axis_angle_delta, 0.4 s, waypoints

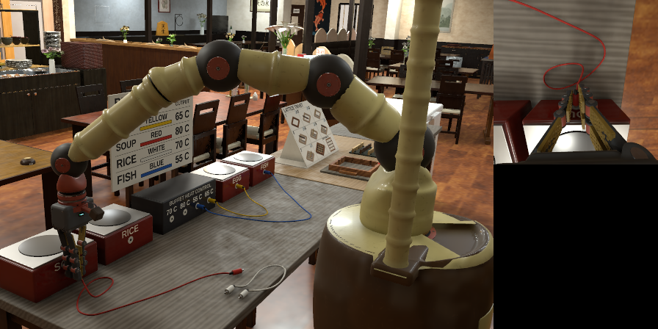R 693 367 57, -1 0 -100, -7 100 0, 12. Base. Camera -246 1110 674, 51 -82 -28, -84 -54 4

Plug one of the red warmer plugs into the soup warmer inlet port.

position: 0.5 -0.1 0.1; rotation: 0.22 -0.96 -0.16 0.5; gripper: 0.0
base: 0.0 0.0 0.0
